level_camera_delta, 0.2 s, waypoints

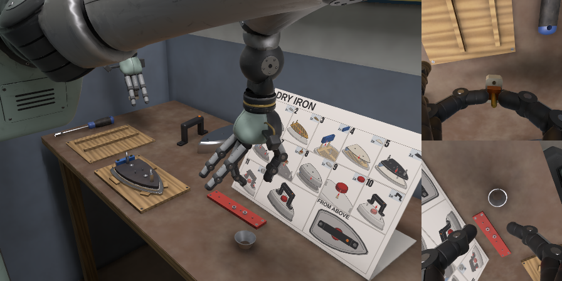R 88 373 615, 0 100 0, -97 0 -26, 36, tips 0 -28 145, 23 102 130, 0 26 146, -23 102 129. L -292 411 1267, 0 100 1, -47 0 88, 10, tips 0 16 129, 23 -79 145, 0 -11 131, -23 -87 141. Base. Camera 550, 0 43 90, 100 1 0

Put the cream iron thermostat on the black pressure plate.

R500499500500500500501t500499500i500501500m500500500r500501499 L513500448500497500490t500493496i500500500m500510494r500500500 B500500500
